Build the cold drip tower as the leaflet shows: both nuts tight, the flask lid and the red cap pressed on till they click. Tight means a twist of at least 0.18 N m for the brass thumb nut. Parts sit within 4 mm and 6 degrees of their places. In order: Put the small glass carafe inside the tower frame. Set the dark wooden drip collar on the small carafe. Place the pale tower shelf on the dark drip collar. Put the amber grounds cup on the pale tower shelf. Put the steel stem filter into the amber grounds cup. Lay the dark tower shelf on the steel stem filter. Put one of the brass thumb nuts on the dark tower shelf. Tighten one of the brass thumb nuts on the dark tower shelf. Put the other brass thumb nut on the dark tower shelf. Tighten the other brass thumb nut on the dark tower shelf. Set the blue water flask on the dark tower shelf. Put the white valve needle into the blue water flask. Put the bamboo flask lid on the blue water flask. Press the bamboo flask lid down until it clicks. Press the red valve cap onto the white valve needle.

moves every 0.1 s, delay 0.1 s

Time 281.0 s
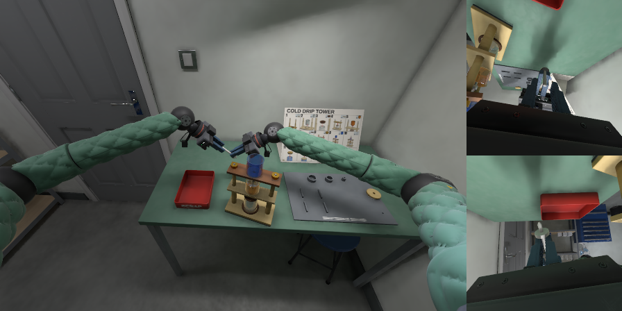C540 R497634409417555502508516402007e645607331 L491623406564575517492485599026e354592321

L503503500
hold
R499499499 L500499499500500500497
hold
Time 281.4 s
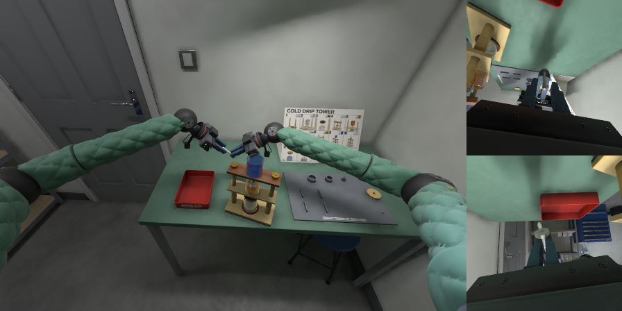C540 R497634409417555502508516402007e645607331 L492625407564575517492485599026e356593322

hold
hold
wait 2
L499499498500500500493
hold
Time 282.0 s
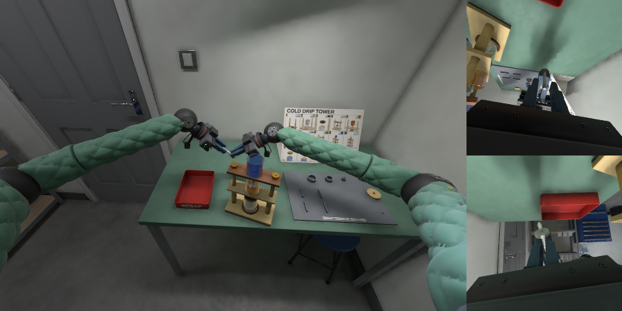C540 R497634409417555502508516402007e645607331 L492625407564575517492485599023e356593322

L499498499500500500493
hold
L500498499501500500497
hold
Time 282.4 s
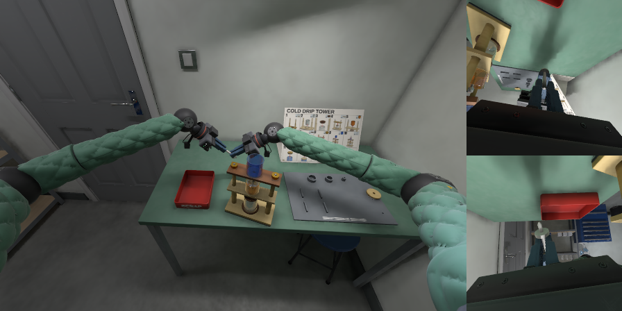C540 R497634409417555502508516402007e645607331 L492625407564575517492485599007e356593322

L500499498500500500497
hold
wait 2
R499498499500500500529
hold
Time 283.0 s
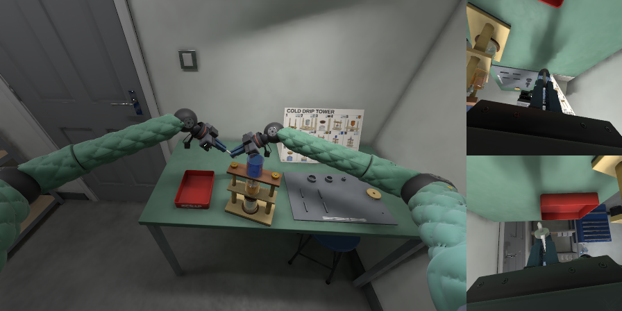C540 R497634409417555502508516402007e645607331 L492625407564575517492485598007e356593322

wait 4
L499498499
hold
hold
R503496498
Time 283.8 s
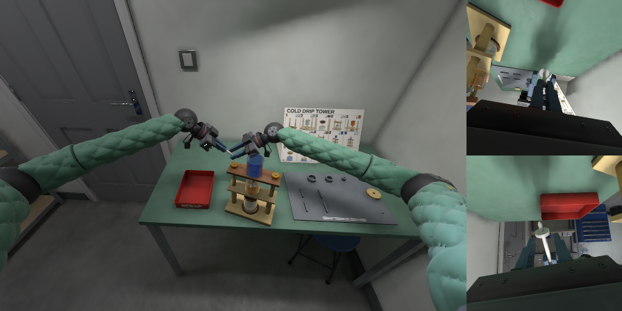C540 R497634409417555502508516402036e645607331 L492625406564575517492485599007e356593322

R508493498
R515489499
R519486499e508493496
R523482498e511491494 L500494498500500501500
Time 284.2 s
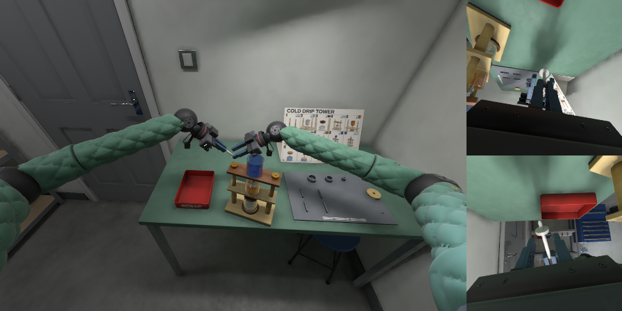C540 R500632409417555502508515402036e647606330 L492625406564575517492485599007e356593322

R527480498500500500503e513491492 L500490498499500503500
R530482497e514493489 L501483498499501506500e509483514
R533485496500499500505e516493487 L502477498498501508500
R537486493e518492484 L503470497498501511500
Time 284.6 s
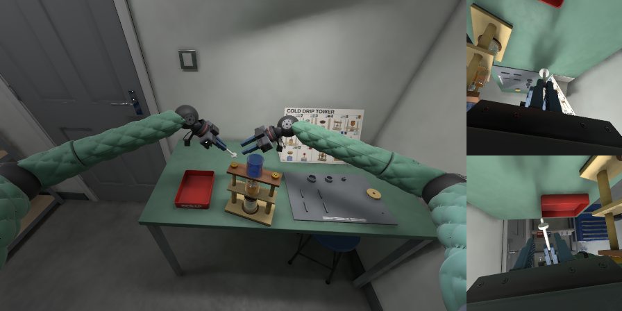C540 R512625409417555502508516402039e655601325 L493622406561578516493486599007e357589324

R541486492500500500506e521491480 L503466496497501513500
R543487491e521491478 L504460495497501515500
R544487491500500500505e521490477 L504456495496502517500
R544487489e520489477 L504455495496502517500
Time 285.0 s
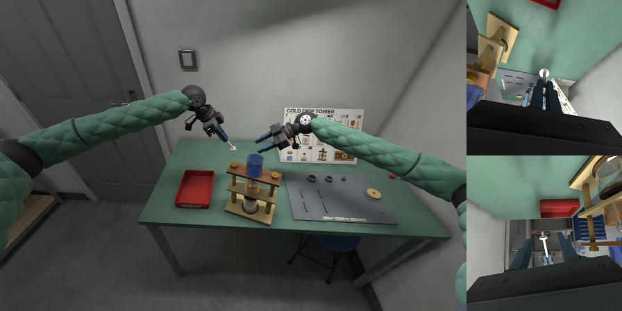C540 R528620406417555502508516402050e664596315 L494609405546588512496489599007e362574332

R543486487500500500506e520488476 L503455496496502517500
R539485482500500499500e520486475 L503455496496501517500
R535485475501499498506e520482474 L504456494496501517500
R529484467501499495500 L505461491496502517500
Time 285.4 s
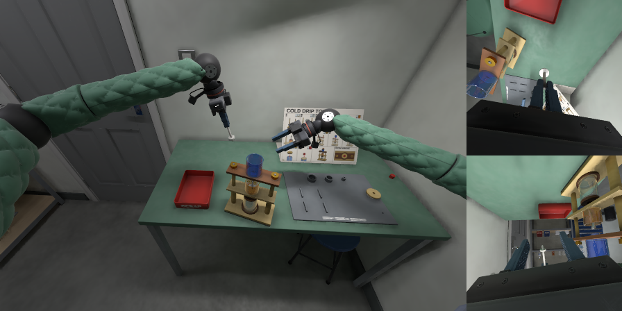C540 R545615401417555502508516402061e674589303 L496591404524597506501494600007e372555340

R522484461501499492504 L505467487497502515500
R515484457501499491500 L508472483498501512500
R509486457501499491504 L510478480499500507500
R506487458500499492500 L513483476499500503500
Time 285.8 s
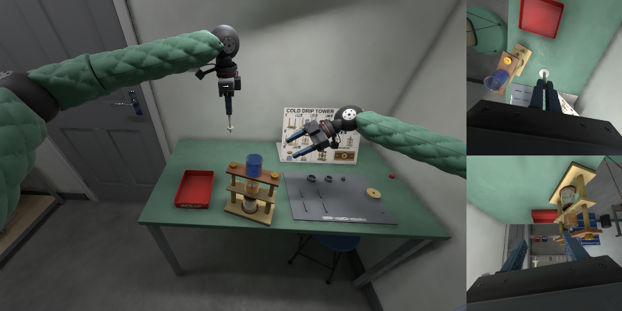C540 R555610389421561502510517402071e683578290 L498578400505600501504499600007e383540345

R506488462500499493503 L514487472e512492504
R505490468501499494500 L515491470
R504491472501499495500 L516494469
R504493477500499496500 L516496469
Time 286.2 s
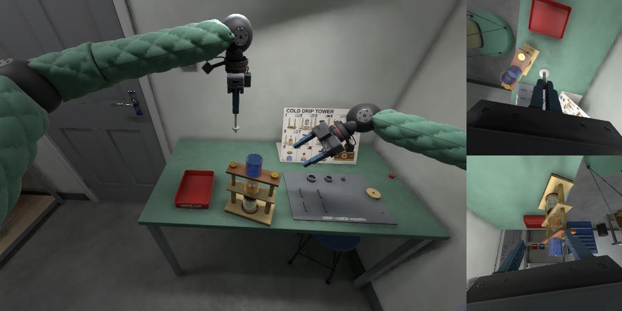C540 R558605373428570502513516402078e688570280 L503572391500600500504500600007e386536346

R503493482500499497500 L516496469
R501495487500500497500 L515496469
R500496490500500498503 L515496468e512496504
L514496468
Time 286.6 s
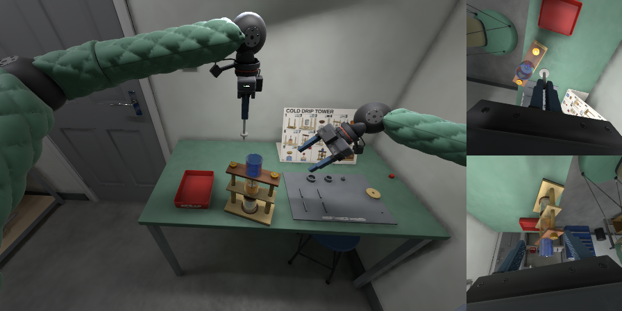C540 R560603364432574502514516402078e690567276 L511571377500600500504500600007e389535347

L514498470
L512503475
L510507480
L506514487
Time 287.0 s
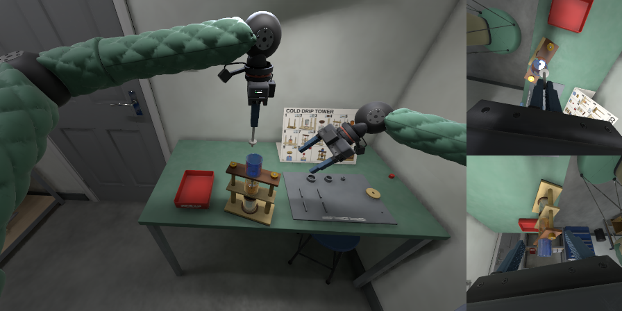C540 R560603363433574502515516402081e690566275 L517570366500600500504500600007e393533348

R499498498 L502518493
L499522497
L498521498
L499521498e504513503
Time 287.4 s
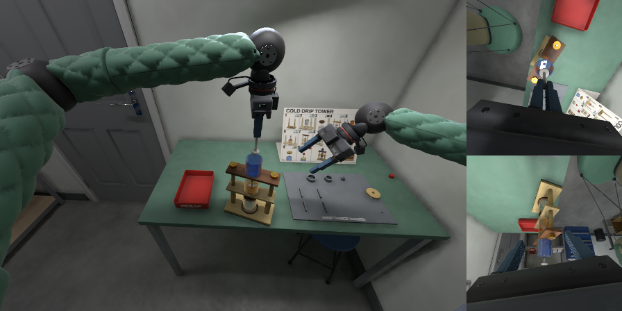C540 R560603362433574502515516402081e690566275 L519578362500600500504500600007e394537349

L499521498e502511502
L499519498
L499517498
L499512499
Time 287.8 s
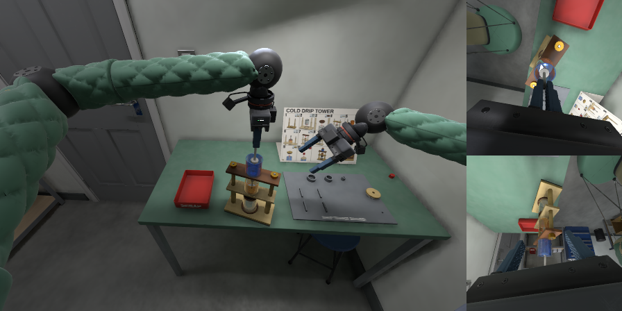C540 R560602362433574502515516402081e690566275 L519587362500600500504500600007e393541350

L499508499
L499503499
hold
hold
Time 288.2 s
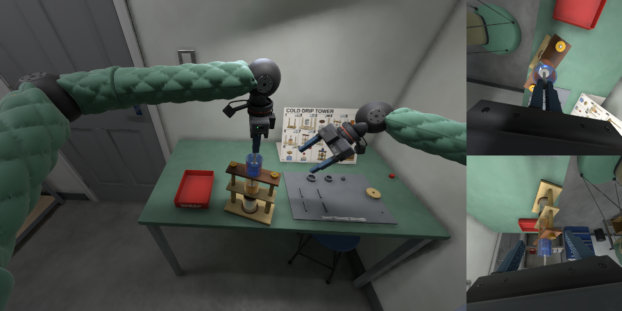C540 R560602362433574502515516402081e690566275 L519591362501600500504500600007e393544350

hold
L499500499
L499501499
L499501499
L499501499
L499501499
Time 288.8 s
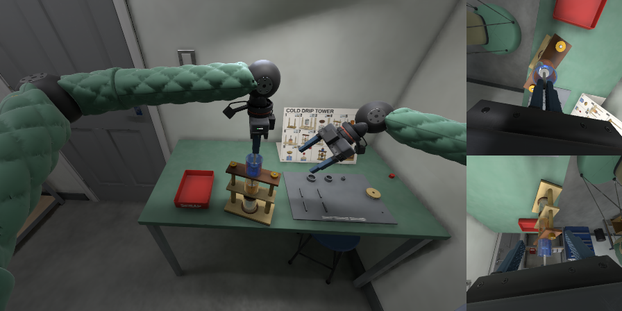C540 R560602362433574502515516402081e690566275 L519592362501600500504500600007e393544350

L499501499
L499501499
L499502499
L499502499
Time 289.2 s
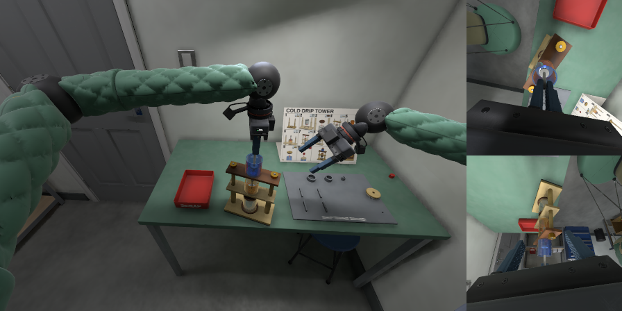C540 R560602362433574502515516402081e690566275 L519593362501600500504500600007e393545350

L499501499
L499501499
L499501499
L499502498
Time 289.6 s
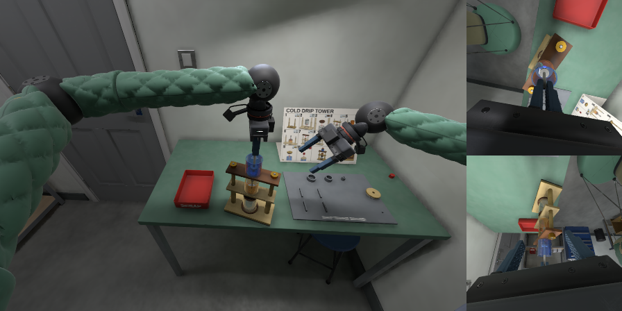C540 R560602362433574502515516402081e690566275 L519594362501600500504500600007e393545350

L499502498
L499502498
L499502499
L499502499
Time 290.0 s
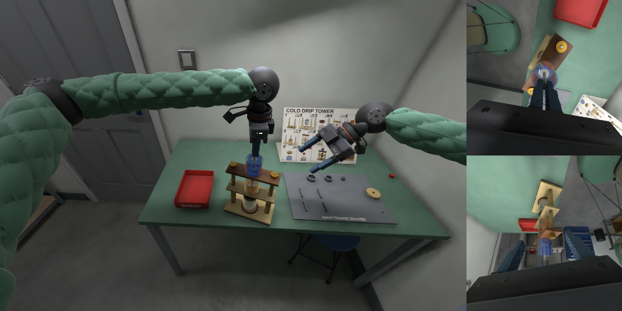C540 R560602362433574502515516402081e690566275 L519596362501600500504500600007e393546350

L499502499
L499502499
L499502499
L499501499
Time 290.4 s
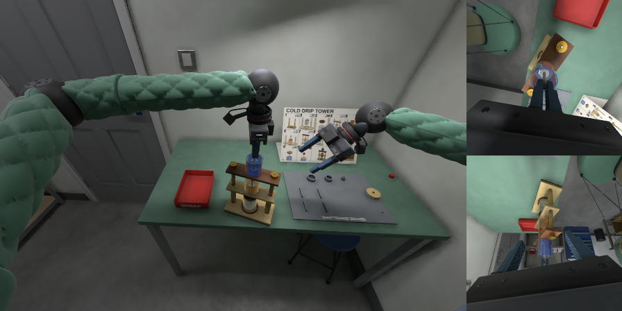C540 R560602362433574502515516402081e690566275 L519597362501600500504500600007e393547350

L499501498
L499501498
hold
L499500499
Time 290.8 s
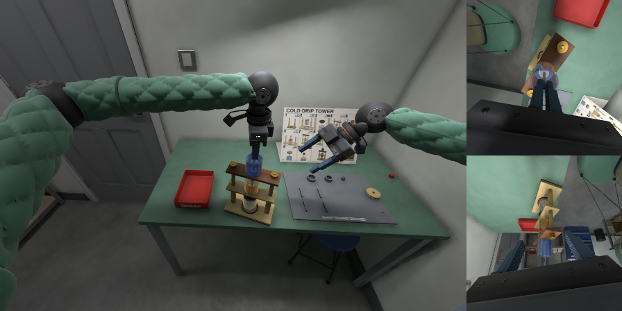C540 R560602362433574502515516402081e690566275 L519598362501600500504500600007e393548350

L499501499
hold
L499499499
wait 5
L499499499500500500519
hold
hold
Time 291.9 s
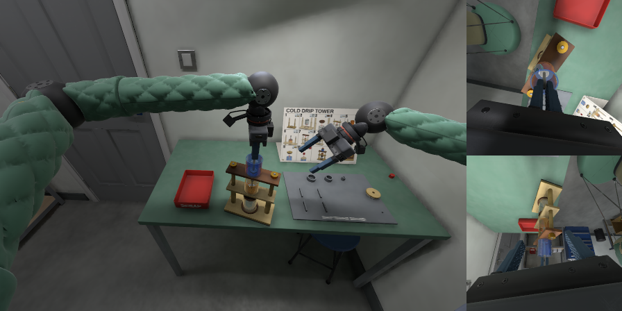C540 R560602362433574502515516402081e690566275 L519598362501600500504500600007e393548350

hold
hold
L499498498
hold
hold
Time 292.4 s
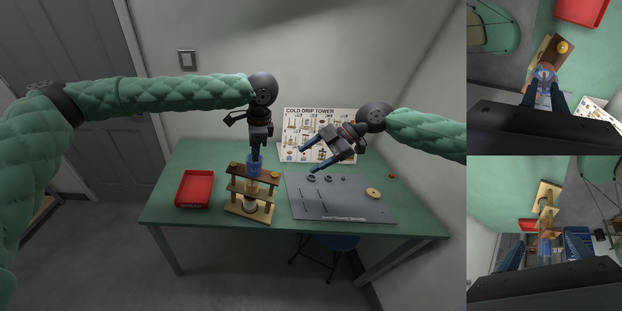C540 R560602362433574502515516402081e690566275 L519598362500600500504500600026e393548350

R504501500500501499500 L499494499
R509503501499503498500 L499488499
R516506502498505497500 L500481499
R521509503498506495500 L499476498
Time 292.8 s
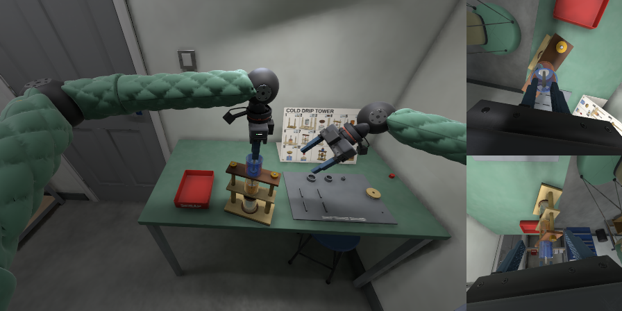C540 R563604363434575503512515402081e690565274 L519596362501600500504500600026e393547350

R529512506497508494500 L495471497
R535515507496509493500 L489472496500500500516
R541518508495511491500 L477481492
R543520507495512491500 L466492489500500500530e472497488
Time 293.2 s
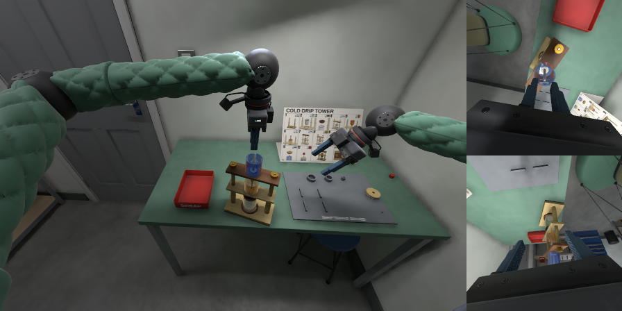C540 R576610366441581506502509400081e692562268 L516585362500600500504500600026e391542349

R544520508495513491500 L457500486e464502484
R544519508495512490500 L456503485500500500515
R547520509495512490500 L454506485
R548520509496513490500 L457508486500500499506
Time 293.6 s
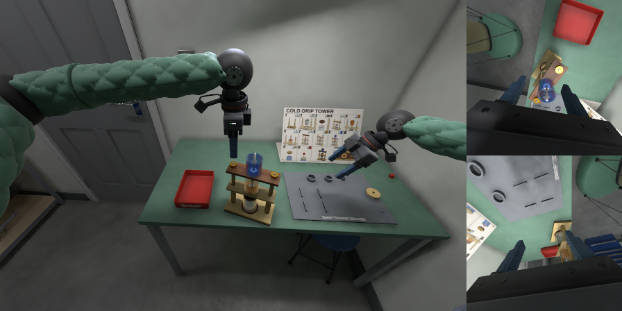C540 R595619370454588509485502401081e693558262 L499586356501600500504500600071e376542342

R547520508496513490500 L467508489502500493500
R547520507495512490497 L475508492503499487507
R546520507495512491497 L480508495504499484500
R546519508495512491497 L482509496503498484507
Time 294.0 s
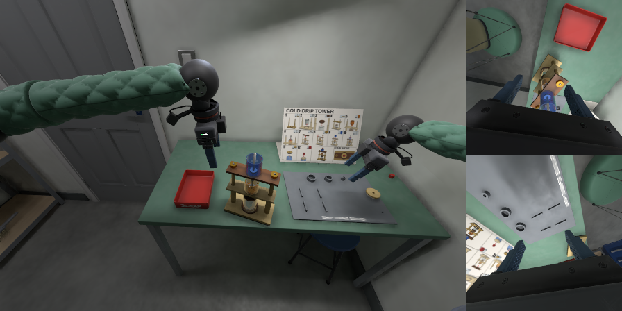C540 R615628374468594510468499405081e694555259 L487590353513599503503496600084e358549332

R545519507495512490500 L483510496503498484500
R545519507495513490500 L483510496504499483507e464526464
R545519507495513490500 L483510496504499483500e466525462
R546519507495512490500 L483509496504498483505e467527460
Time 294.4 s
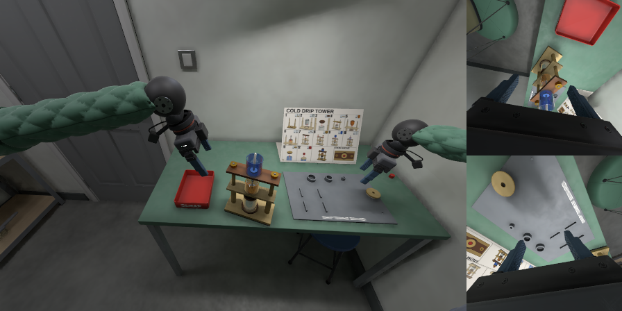C540 R634636378482598507451497413078e694555259 L480594352535593509499491600098e342560318

R542518506496511491500 L485508497503499485500
R537518505496511491500 L486508497503499486504
R529516504496511492500 L488506498503499488500
R523514503497509493500 L489505497503499490500
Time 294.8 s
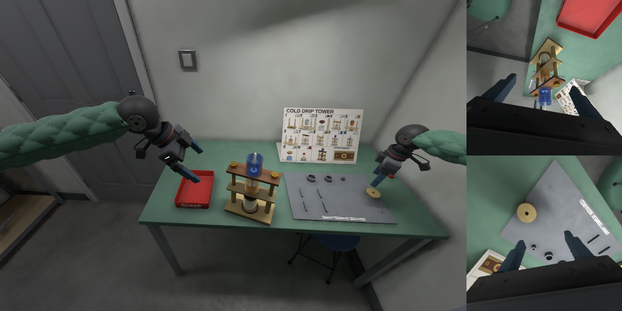C540 R650644380493600504439499421078e694557261 L475597351552585513496487599107e330570302

R519514502498506495500 L491503498502499492500
R516515502499503497500 L493502497502499493503
R512517502 L494502498501500495500
R510517501 L496501498501500496500
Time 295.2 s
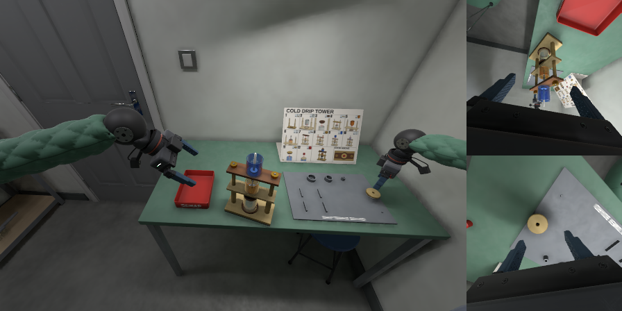C540 R659652382500600500432500427078e694560264 L472599351562577517492485598110e324574291

R507519500
R506521500
R503521500
R502520500
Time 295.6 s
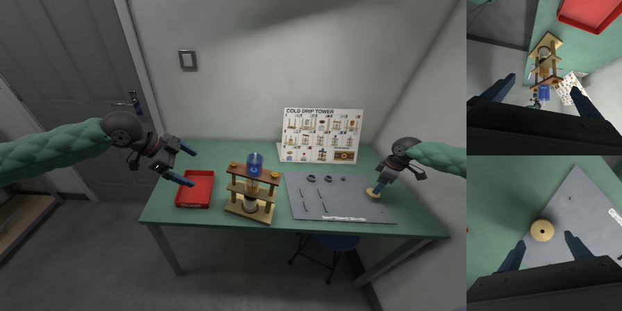C540 R662660382500600500432500427078e693563265 L471600350564575517492484598110e322575288

R501519499
R501517499
R501512498
R501508499
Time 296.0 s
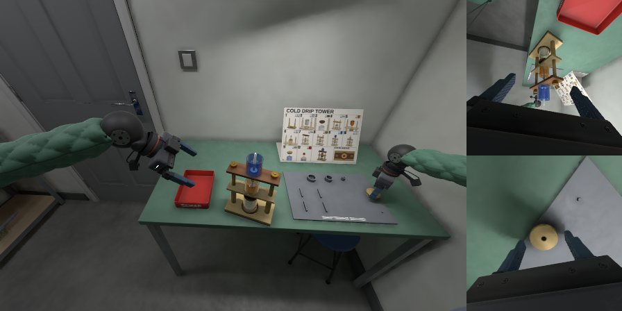C540 R663669382500600500432500427078e693566267 L471600350564575517492484598110e322575288

R500503499
hold
hold
R500498499500500500494
R499498499
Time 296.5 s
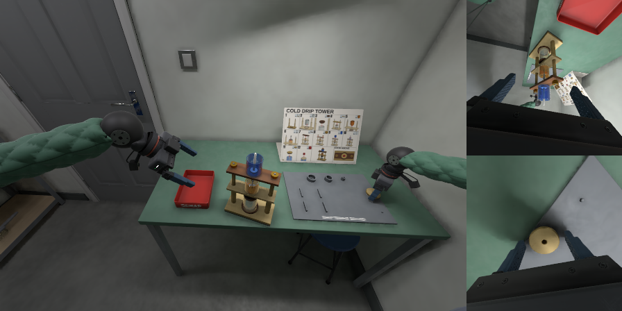C540 R663671382500600500432500427078e692567268 L471600350564575517492484598110e322575288

hold
hold
R499498500500500500460
R499498500500500500460
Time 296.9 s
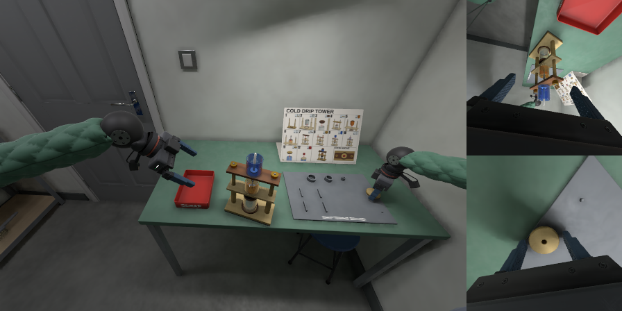C540 R663671382500600500432500427072e692567268 L471600350564575517492484598110e322575288

R500498499500500500490
R500497499500500500490
R499497499500500500490
R499498499
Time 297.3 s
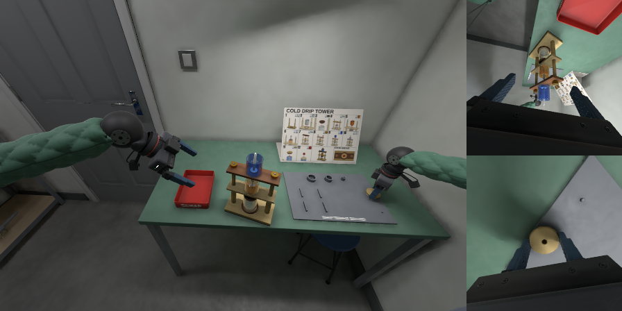C540 R663671382500600500432500427056e692567268 L471600350564575517492484598110e322575288

hold
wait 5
R499493499
R499487499
R499479499
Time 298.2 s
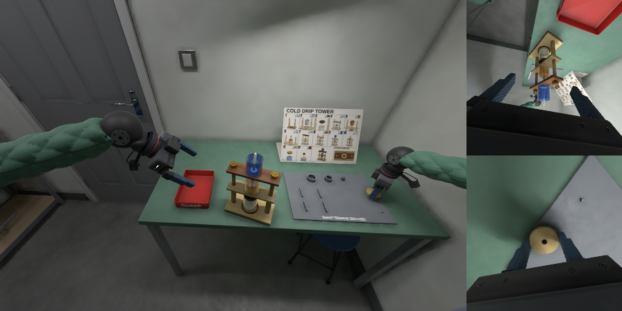C540 R663670382500600500432500427056e692567268 L471600350564575517492484598110e322575288

R499474499
R497471498
R492470498
R485468497
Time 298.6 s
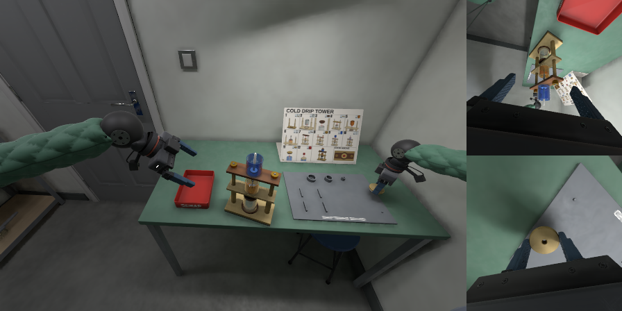C540 R663661382500600500432500427056e693564265 L471600350564575517492484598110e322575288

R477466496
R472463496
R468460496
R468460495
